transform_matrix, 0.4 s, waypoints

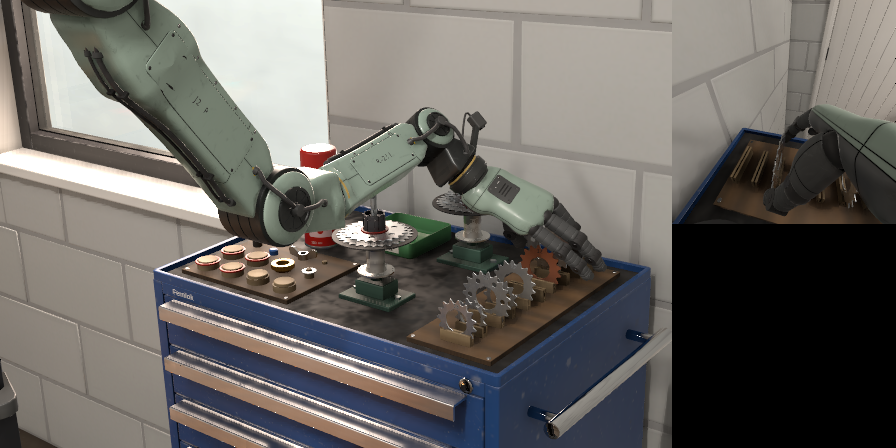R 790 153 60, 50 17 -85, 31 -95 0, 107, tips 18 9 149, 27 110 150, 6 161 140, -19 156 133. Base. Camera -190 -1109 656, 42 85 -33, 89 -46 -5
matrix: 0.804 0.314 0.504 0.790 0.266 -0.949 0.168 0.153 0.531 -0.001 -0.847 0.060; gripper: 0.107; thumb: 0.018 0.009 0.149; index: 0.027 0.110 0.150; middle: 0.006 0.161 0.140; ring: -0.019 0.156 0.133
base: 0.000 0.000 0.000

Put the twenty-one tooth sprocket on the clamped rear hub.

matrix: 0.666 0.640 0.383 0.765 0.645 -0.752 0.135 0.160 0.374 0.157 -0.914 0.155; gripper: 0.092; thumb: 0.019 0.017 0.149; index: 0.027 0.100 0.151; ring: -0.019 0.155 0.133
